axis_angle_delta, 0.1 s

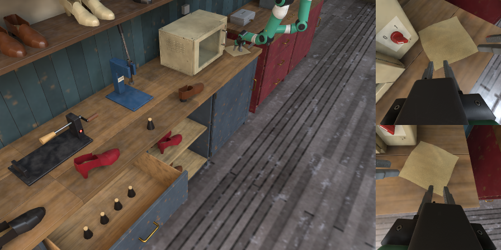R 326 -142 966, 61 -8 -79, -14 -99 0, 26. L 393 -18 967, 41 -46 -79, -74 -67 0, 26. Base. Camera -659 2115 2139, 45 -61 -65, -81 -59 0

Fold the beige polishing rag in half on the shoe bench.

right position: 0.1 -0.1 -0.6; rotation: 0.20 0.04 -0.98 0.3
left position: 0.1 -0.1 -0.6; rotation: 0.06 0.10 -0.99 0.2
base: 0.0 0.0 0.0
